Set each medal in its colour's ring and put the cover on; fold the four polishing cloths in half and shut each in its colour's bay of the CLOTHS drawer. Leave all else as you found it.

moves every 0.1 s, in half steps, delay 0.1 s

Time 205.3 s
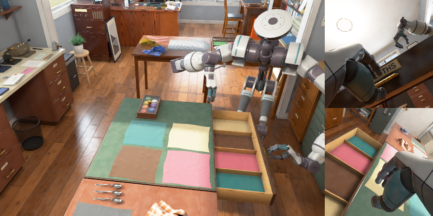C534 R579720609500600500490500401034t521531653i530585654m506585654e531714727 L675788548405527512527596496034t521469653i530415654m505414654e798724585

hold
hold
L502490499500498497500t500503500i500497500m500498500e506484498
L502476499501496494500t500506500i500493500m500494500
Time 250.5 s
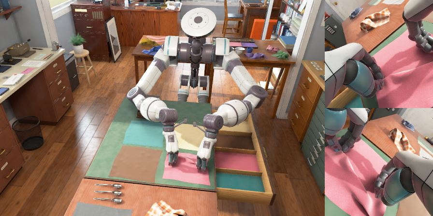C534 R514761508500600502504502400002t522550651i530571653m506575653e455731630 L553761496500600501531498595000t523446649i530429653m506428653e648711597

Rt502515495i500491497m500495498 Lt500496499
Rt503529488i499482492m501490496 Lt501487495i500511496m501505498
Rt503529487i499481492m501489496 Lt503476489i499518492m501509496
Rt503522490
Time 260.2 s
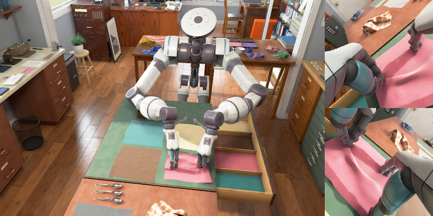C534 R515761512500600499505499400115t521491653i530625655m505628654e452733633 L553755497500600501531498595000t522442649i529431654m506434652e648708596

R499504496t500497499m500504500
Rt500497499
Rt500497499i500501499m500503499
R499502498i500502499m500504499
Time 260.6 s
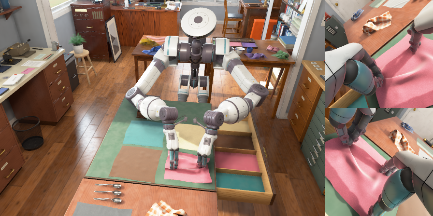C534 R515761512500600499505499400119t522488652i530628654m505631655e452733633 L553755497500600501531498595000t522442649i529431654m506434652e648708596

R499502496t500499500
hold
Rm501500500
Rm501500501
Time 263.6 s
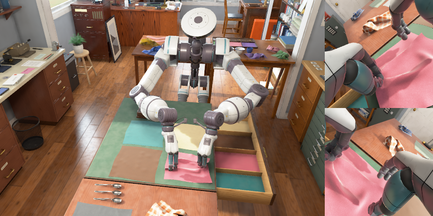C534 R513753497500600500505500400079t522510654i530607655m506611654e461724624 L553756496500600502531498595000t522442649i529431654m506434652e648708596

R497500486
hold
R501500497
R500500500
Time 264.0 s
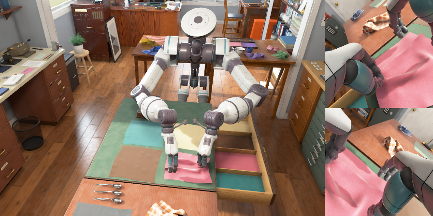C534 R512753494500600500505500400085t522505653i530611655m506611654e463723622 L553756496500600501531498595000t522442649i529431654m506434652e648708596

hold
R500502500
R501512502
R499522504
R498528505
R499524503
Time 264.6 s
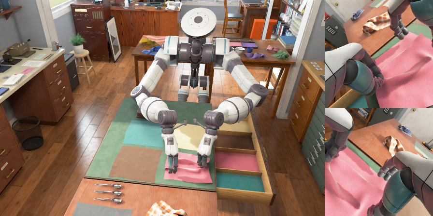C534 R512756495500600500505500400085t522505653i530611655m506611654e463725623 L553756496500600501531498595000t522442649i529431654m506434652e648708596

R500520500
R502518499
R503516501
R501510502
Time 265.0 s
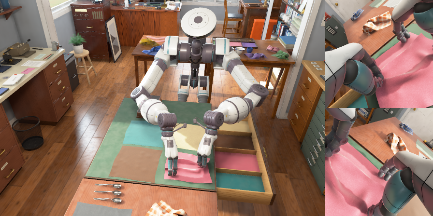C534 R512760495500600500505500400085t522505653i530611655m506611654e463727624 L553756496500600502531498595000t522442649i529431654m506434652e648708596

hold
R500504500
R499504496t500496501i500503500m500503501
R498504494t500498501i500501500m500501501
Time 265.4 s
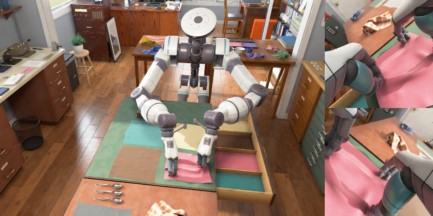C534 R512761495500600499505499400085t522505653i530611655m506611654e463727624 L553755497500600501531498595000t522442649i529431654m506434652e648708596

R497504492t500496500i500504500m500505501
R497506492t500499500i500502500m500506501
R499506492t500496500i500505500m500511500
R499506492t500499500i500501500
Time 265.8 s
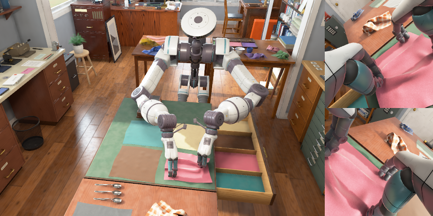C534 R512761494500600499505499400090t521501653i530614655m506610655e464727623 L553755497500600501531499595000t522442649i529431654m506434652e648708596

R497506492t500496500i500504500m499513500
R497506492t500498500i500502500m499510500
R497506492t500495500i500505500m499513500
R497506492i500502500m500509500
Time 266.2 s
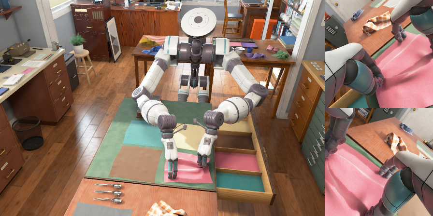C534 R512761493500600499505499400102t522497653i530618655m505621654e465726623 L553755497500600501531499595000t522442649i529431654m506434652e648708596

R497506492t500493499i500505500m500511499
R497506492t499490498i500507500m500511499
Rt499489497i500507499m500511498
R497504497t500493498m500509499
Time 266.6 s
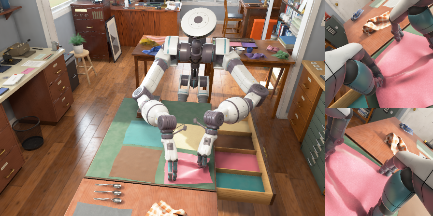C534 R512761491500600499505499400119t521488652i530626654m506631654e466726622 L553755497500600501531498595000t522442649i529431654m506434652e648708596

R497500499498500501500t501500500
R500498500494500500500t500503501m500502500
Rm500495501
R498500501t500503501m500492501
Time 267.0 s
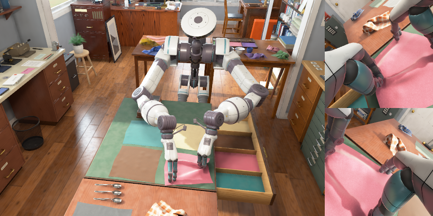C534 R512761491500600496505496400119t521485651i530628654m506637653e465727623 L553756496500600502531498595000t522442649i529431654m506434652e648708596

Rt500504501m500493501
hold
Rm500498500
Rt501503501
R499500498498500501500
R501500496494500502500
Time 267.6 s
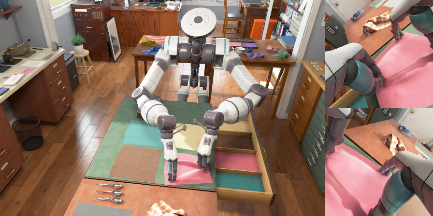C534 R512761491500600497505497400119t521488652i530628654m506629654e465727623 L553755497500600501531498595000t522442649i529431654m506434652e648708596

R499500492
R498502488
R497502486497500499500t500503500
R499500485
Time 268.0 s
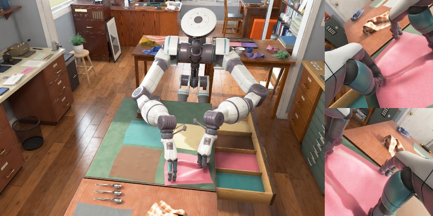C534 R511760490499600494505495400119t522488652i530628654m506628654e465727623 L553755497500600501531498595000t522442649i529431654m506434652e648708596

R499500485
R499502485t500503500
R497502486t500504500
R497502486t500505501
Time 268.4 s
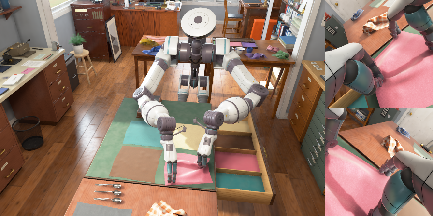C534 R511760487499600494505494400119t522489652i530628654m506628654e467725621 L553755497500600501531498595000t522442649i529431654m506434652e648708596

R497502486
R497500486
R497502484
R498502484
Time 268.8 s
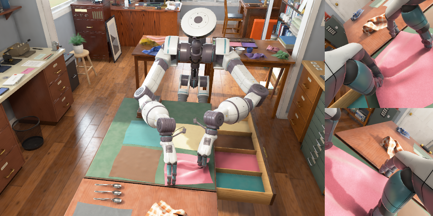C534 R510760484500600494505494400116t522491652i530628654m506628654e469724620 L553755497500600501531498595000t522442649i529431654m506434652e648708596

R500502483t499502500
R498504484
R498502488e504488494
R499498492
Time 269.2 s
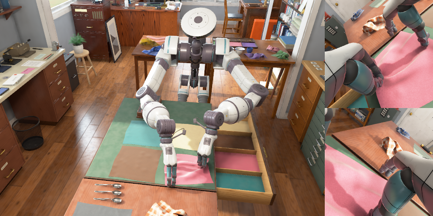C534 R510760481500600494505494400117t522490652i530628654m506628654e473722618 L553755497500600501531498595000t522442649i529431654m506434652e648708596

R501496496
R500494500t500497500
R501492502t500496500
Rt500496500
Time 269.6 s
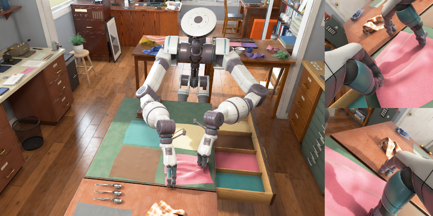C534 R510760480499600494505494400115t521492652i530628654m506628654e473720617 L553756496500600502531498595000t522442649i529431654m506434652e648708596

hold
hold
hold
hold
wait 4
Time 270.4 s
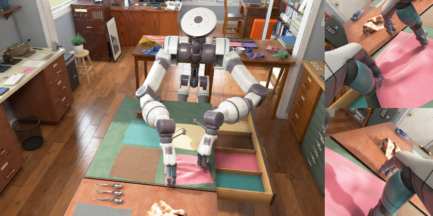C534 R510759480499600493505494400119t521488652i530628654m506628654e472720617 L553756496500600502531498595000t522442649i529431654m506434652e648708596

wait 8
R501498502502500499500t500507501i500494501m500496500
R501496504t500511501i500490501m500492500
R501492504504500501500t500513501i500488501m500490501
R501492508506502500500t500512500i500489500m500489500
R504490511510502499500t500511500i500490500m500489500
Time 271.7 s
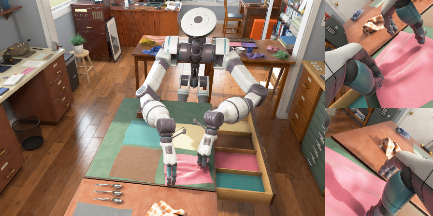C534 R510758481500600496505496400097t521500653i530616655m506620655e473720617 L553756496500600502531498595000t522442649i529431654m506434652e648708596

R503490516511500500500t500511500i500490500m500489500
R505488520t500511500i500490500m500489500
R507492525t500511500i500489500m500489500
R508498529t500510500i500489500m500489500
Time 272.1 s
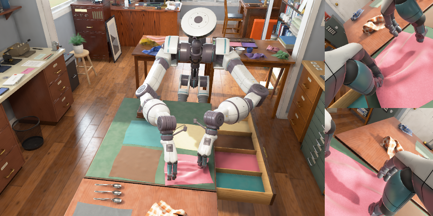C534 R511756485500600501504501400070t521514653i530604655m506606654e472718617 L553756496500600502531498595000t522442649i529431654m506434652e648708596

R508500529t500507500i500495500m500489500
R505502526t500501500i500496500m500495500
R504500522502500499500t500502500i500497500m500496500
R502498516i500496500m500499500
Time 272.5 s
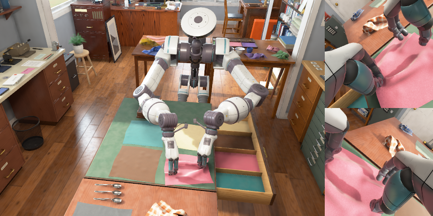C534 R513756490499600501504501400054t521521653i530595655m506595654e468722620 L553756496500600502531498595000t522442649i529431654m506434652e648708596

R503498514t501512498i500490498m500496499
R501500510t500501500i500500499m500499500
R501502508i500502500
R499508504m500501501
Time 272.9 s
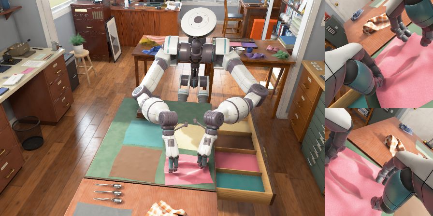C534 R513756493500600501504501400044t522527653i530590654m506592654e466723621 L553756496500600502531498595000t522442649i529431654m506434652e648708596

R501516502
R500518500
R500518500
R499516498
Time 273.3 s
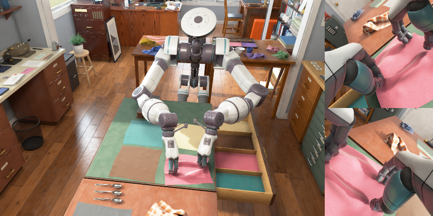C534 R513759494500600502504502400049t521523653i530593655m506593655e465725622 L553756496500600502531498595000t522442649i529431654m506434652e648708596

R499514498
R500512500
R501510502
R500512500m500501500
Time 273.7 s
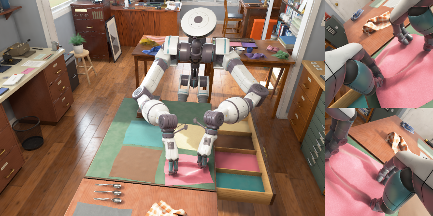C534 R513761493500600501504501400049t521523653i530593655m506593655e466726622 L553755497500600501531499595000t522442649i529431654m506434652e648708596

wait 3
Rt500502500i500499500m500499500
Rt500506499i500497500
Rt501517497i500490499m500495499
Rt502527494i500483497m500492498
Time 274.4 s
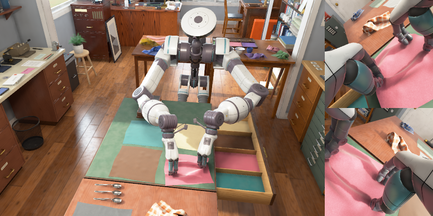C534 R513761493500600500504500400046t521525653i530592654m506592654e466726622 L553755497500600501531499595000t522442649i529431654m506434652e648708596

R501510502t503531491i500477495m500489497
Rt502524493i500479495m500489498
Rt498481505i500509502m500503502
Rt498477507i500512504m500505503
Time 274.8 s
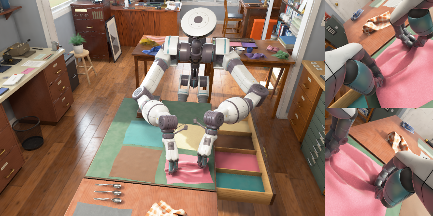C534 R513761493500600501504501400002t524555646i530573651m506581652e466726622 L553756496500600502531498595000t522442649i529431654m506434652e648708596

Rt498478506m500504503
Ri500508502m500503502
Rt500499501i500504501m500501501
Rt500502501i500503501
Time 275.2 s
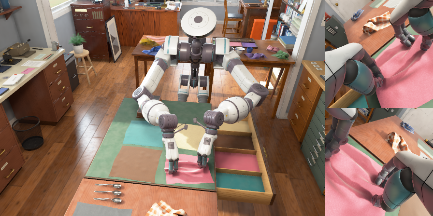C534 R513761494500600501504501400030t521532653i530582654m506584654e466726622 L553755497500600501531499595000t522442649i529431654m506434652e648708596

Rt500509499i500498500m500499500
Rt501515497i500493499m500497499
Rt502523493i500487497m500493498
Rt503528490i499481494m500490497
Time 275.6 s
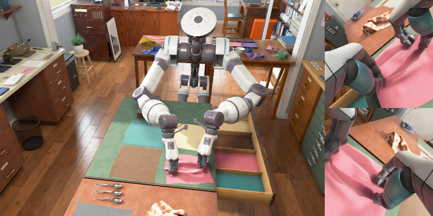C534 R513761493500600501504501400019t522542652i530581654m506582654e466726622 L553755497500600501531498595000t522442649i529431654m506434652e648708596

Rt502520492
Rt501509497i500491497
Rt501510497i500490497m500497500
R498506501t501512496i500488497m500497500
Rt502516494i500485495m500495499
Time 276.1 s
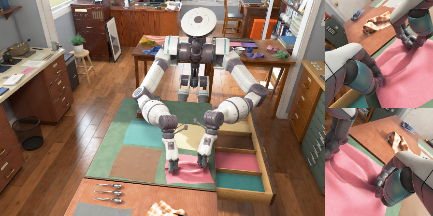C534 R513761493500600501504501400000t523555648i530573652m506574651e466726622 L553755497500600501531498595000t522442649i529431654m506434652e648708596

Rt502519492i500482494m500494498
Rt502521491i499481493m500494498
Rt503522490i499479492m501493498
Rt503523489i499478492
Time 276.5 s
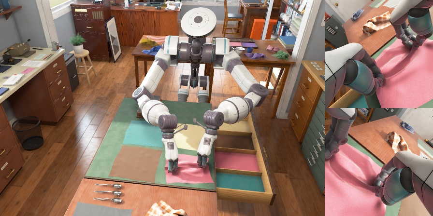C534 R513761493500600501504501400000t523556649i531573653m506571651e466726622 L553755497500600501531498595000t522442649i529431654m506434652e648708596

Ri499478491m501493497
Rt504524488i498478491m500493497
Rm500492497
Ri498478491
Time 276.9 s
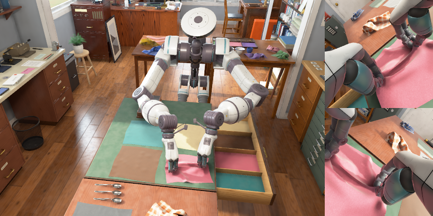C534 R513761493500600501504501400000t522556649i531571654m506569652e466726622 L553755497500600501531498595000t522442649i529431654m506434652e648708596

Rt504524488
Rt504525488
Ri498478490m500492497
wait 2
Rt504525488i496479491
R501502502
R499496503m501491496
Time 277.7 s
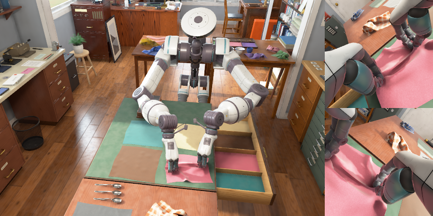C534 R513761493500600501504501400000t521557649i532569654m505569652e466726622 L553755497500600501531498595000t522442649i529431654m506434652e648708596

R496490501t505526487i498477490
R498484501e492486496
R500482500t506526487m501491496
R499482498
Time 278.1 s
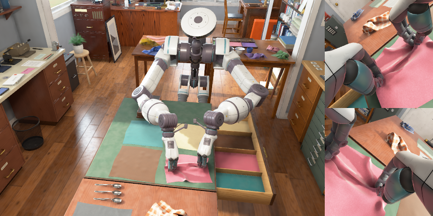C534 R513759494500600502504502400000t518557649i526571654m506569653e465725622 L553756496500600502531498595000t522442649i529431654m506434652e648708596

R497484499
R498486501m501490496
R498490501
R500496500
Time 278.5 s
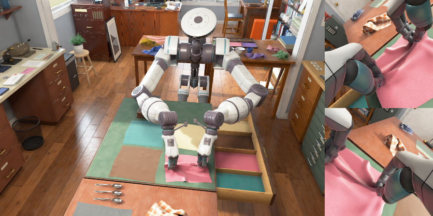C534 R513756494500600501504501400000t518557650i526571654m506569653e465723621 L553756496500600501531498595000t522442649i529431654m506434652e648708596

hold
hold
R500494500 L500494500
R500488500 L497488499
R500482500 L497480499
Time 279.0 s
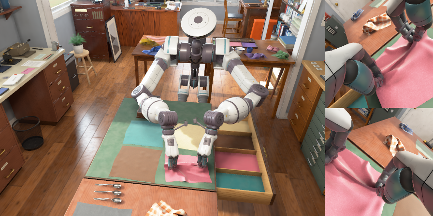C534 R513755494500600502504502400000t518557650i526571654m506569653e465723621 L553755496500600502531498595000t522442649i529431654m506434652e648708596

R500482500 L500478500
R503476501 L501474502
R503470501 L500472500
R501468502 L500470500
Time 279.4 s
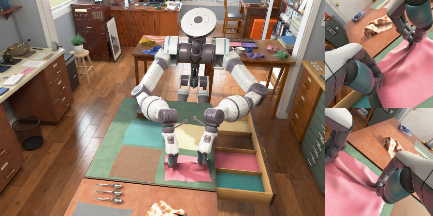C534 R513751494500600501504501400000t518557650i526571654m506569653e464721621 L553751496500600502531498595000t522442649i529431654m506434652e648706596

R497470503i503475489 L501468497
R498470505 L501466497
R498468507 L501466497
R501468508t506528486 L501470497498498501500e504482499
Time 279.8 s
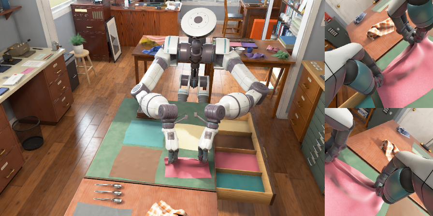C534 R513744494500600501504501400000t520557650i530569654m506569653e464719620 L553744496500600501531499595000t522442649i529431654m506434652e648703595

R501468508498500501500 L503470497e504480499
R501468508 L501468497
R499468509 L501468497
R501468510 L499470498
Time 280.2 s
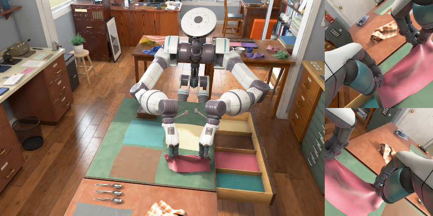C534 R513738496500600500504500400000t520557650i531568654m506569653e462716620 L554737495500600500530500595000t522442649i529431654m506434652e648700595

R501468510 L501470497498500501500
R501472510500500500500 L500470500
R501474508 L500472500
R501478508 L499476498
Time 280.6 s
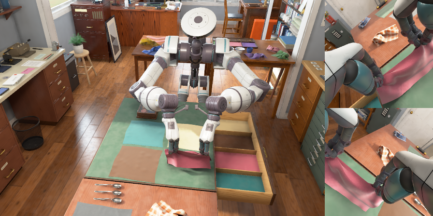C534 R513731498500600500504500400000t520557650i531568654m506569653e461714620 L553731495500600500531500595000t522442649i529431654m506434652e648697594

R500482506e490488501 L499482496
R499486504500500500500 L499486496498500501500
R501488502 L499488498
Le502488499
